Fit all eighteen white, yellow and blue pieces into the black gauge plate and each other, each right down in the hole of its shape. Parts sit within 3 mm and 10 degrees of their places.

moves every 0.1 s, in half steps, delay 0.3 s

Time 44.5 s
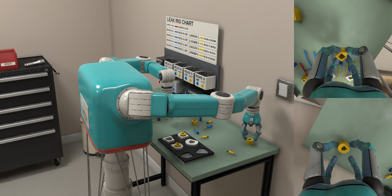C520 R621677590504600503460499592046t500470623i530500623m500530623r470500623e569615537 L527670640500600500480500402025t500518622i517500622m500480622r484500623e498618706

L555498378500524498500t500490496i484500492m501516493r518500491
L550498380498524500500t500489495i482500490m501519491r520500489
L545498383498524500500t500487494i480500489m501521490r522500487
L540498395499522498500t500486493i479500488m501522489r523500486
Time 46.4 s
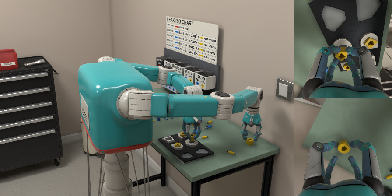C520 R621677590504600503460499592046t500470623i530500623m500530623r470500623e569615537 L550674587500600500445500417025t500518623i517500623m500480622r485500623e523618655

R500514500 L498508500m503515493
R498510500 L499510498m503515493
R499504498 L499510498m503515493
L498506500m503515493
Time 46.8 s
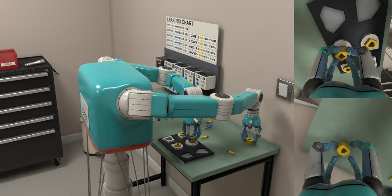C520 R621681590504600502463499593046t500470623i530500623m500530623r470500623e568617538 L550676587500600498444498417025t500518623i517500623m500480622r485500623e523620655

Li484500492m503515493
Lm503515493
Lm503515493
Rt500505500i496500500m500496500r505500500 Lt500493497i488500494m502512495r512500494
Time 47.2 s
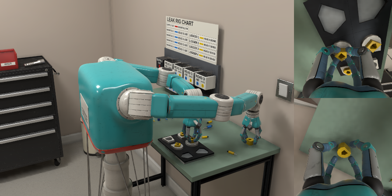C520 R621681590504600502463499593046t500470623i530500623m500530623r470500623e568618538 L550678587500600498444498417025t500518623i517500623m500480622r485500623e523621655

R498498501t500513500i488500500m500488500r512500500 L498500500t500498499i496500498m501504498r504500498
R498500501i488500500r512500500 L498502500t500501500i501500500m500499500r499500500
Rt500512500i487500500m500488500r513500500 L498502500t500502500i502500500m500498500r498500500
Rt500503498i496500498m500495498r504500498 Lt500503500i503500500m500497500r497500500
R498498500t500509494i489500493m500486492r511500493 Lt500504500i504500500m500496500r496500500
R498494500t500515491i481500488m500478487r519500488 L499494498t500505500i506500500m500495500r492500500
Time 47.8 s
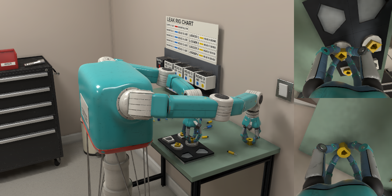C520 R621682590504600502463499593030t500479624i521500624m500523624r479500624e568618538 L550678587500600498444498417028t500519623i519500623m500478623r483500623e523621655

R498476500t500516491m500477487r520500488 L499482498m500497500
R498458500500502500500m500478489r518500490 L496472501m500500501
R492450498500506500500m500479489r517500491 L492472517
R480450499500510500500e511468474 L485478535
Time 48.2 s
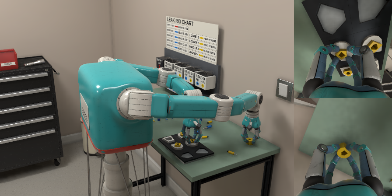C520 R621681591504600502463499593028t500480623i519500622m500521623r482500622e569617538 L550678587500600498444498417036t500524623i523500623m500474623r478500623e523621655

R452464501500522500500 L474488564
R423478502500536502500 L463496590
R402490505500544502500 L455498608
R393496507500546502500 L451496614502500500500
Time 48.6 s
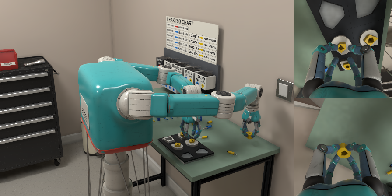C520 R618672591504600502469499595028t500480623i519500622m500521622r482500622e570611532 L548673592500600498444498417037t500525623i525500623m500474624r475500623e522619664

R387500507500546502500 L451496616
R385498507500548502500 L451496614
R383496506500548502500e500496490 L449498613
R382496504500548500500 L450500611
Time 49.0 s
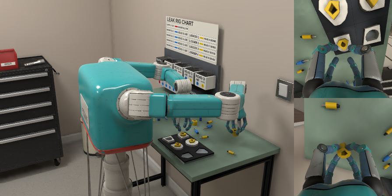C520 R597670592504600501501499600028t500480623i519500622m500521622r482500622e571611523 L538673616500600498444499417037t500525623i525500623m500475624r474500623e513619688

R384496504500548500500 L452500612
R385498507500546502500 L453500614
R385498507500546502500 L454500612
R382498504500548500500 L454500610502502500500
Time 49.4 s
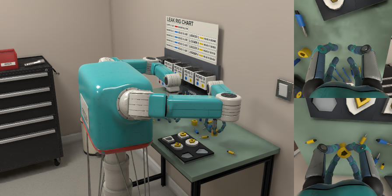C520 R572670593504600499536499593028t500480623i519500622m500521622r482500622e571611522 L528673641500600498444499417037t500525623i525500623m500475624r474500623e495616710

R384498504500548500500 L452498610
R387498505500548500500 L452496612
R397496508500546500500 L453494616
R412496505500540500500 L453492616
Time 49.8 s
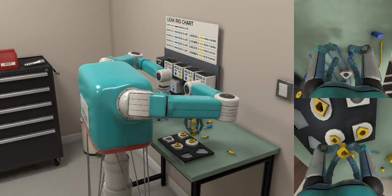C520 R547671595504600498565499576028t500480623i519500622m500521622r482500622e570615530 L519674666500600499443499418037t500525623i525500623m500475624r474500623e471610724

R440500502500530500500 L455492617
R467504500500516500500m501478488r516500492 L453494614
R487510501500506502500 L454498612
R496512499500502502500 L455500615502500500500
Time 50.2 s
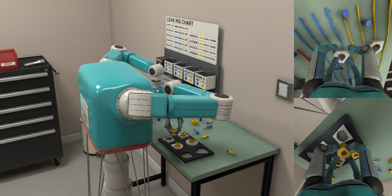C520 R526671596503600497585499552028t500480623i519500622m500521622r482500622e568618541 L509673691500600499443499418037t500525623i525500623m500475624r474500623e446600728

R498508500 L453498614
L453496608
L461496593
L470498573
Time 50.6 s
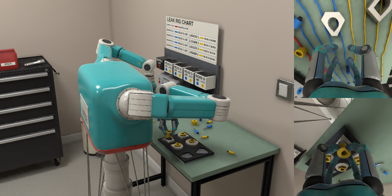C520 R524673596502600496588500548028t500480623i519500622m500521622r482500622e567620542 L500673716500600500443500418037t500525623i525500623m500475624r474500623e432592725

L484502541
L492506517
Rm501478488 L497508503
Rm501478488 L498504500
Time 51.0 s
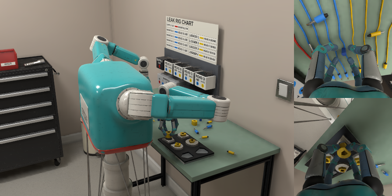C520 R524674597502600496588500548028t500480623i519500622m500521622r482500622e567620542 L492674735500600500443500418037t500525623i525500623m500475624r474500623e427590724

Rm501478488
Rm501478488
R500496498500500498500m501478488
Rm502478488r515500493
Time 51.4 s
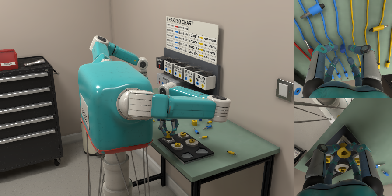C520 R524674597502600496588500548028t500480623i519500622m500521622r482500622e567620542 L492675736500600500443500418037t500525623i525500623m500475624r474500623e428590724

R498498500500500500500m502478488 L500498500t500496500i496500500m500505499r504500500
R498504500500496502500m502478488 L500504498500502498500i495500500r505500500
R499510498501494504500m502478488 L499510496500504498500t500496500
R500512498501496502500m502478488 L499512496500504500500t500496499i494500498m500507498r506500498
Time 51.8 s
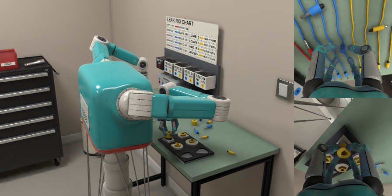C520 R524674596503600496588499548028t500480623i519500622m500521622r482500622e567620542 L492675736500600500443500418036t500524623i525500623m500475623r475500623e428590724

R500510498m502478488 L500510498t500499500i499500500m500501500r502500500
R499510498m502478488 L500506500t500495498i492500497m500507497r508500497
R497510497m502478488 L498502500t500501501i501500501m500498501r499500501
Rm502478488 L498500500t500501501
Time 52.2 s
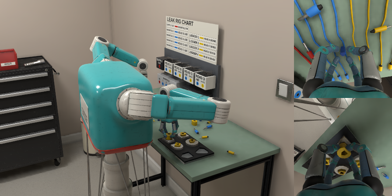C520 R524677596501600497587500550028t500480623i519500622m500521622r482500622e567622540 L492678735500600500441500419025t500520622i519500622m500481622r481500622e428591724

Rm502478488 L498498500
Rm502478488
Rm502478488
R500498500t500512494i486500493m502483492r512500495 Lt500495500i496500500m500504500r504500500
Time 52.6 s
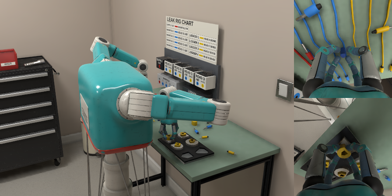C520 R524678596501600497587500550028t500480623i519500622m500521622r482500622e567623540 L492679735500600500441500419027t500520623i520500623m500480623r480500623e429592725

R500500500t500504498i495500498m501494497r504500498 Li495500500r505500500
R500502500t500499500i501500500m500501500r499500500 L498498501t500494500i495500500m500505500r505500500
Rt500498500i502500500m500502500r498500500 Lt500495500i495500500m500505500r505500500
Rt500497500i503500500m500503500r497500500 Lt500495500i495500500m500505500r505500500
Rt500496500i504500500m500504500r496500500 Lt500495500i495500500m500505500r505500500
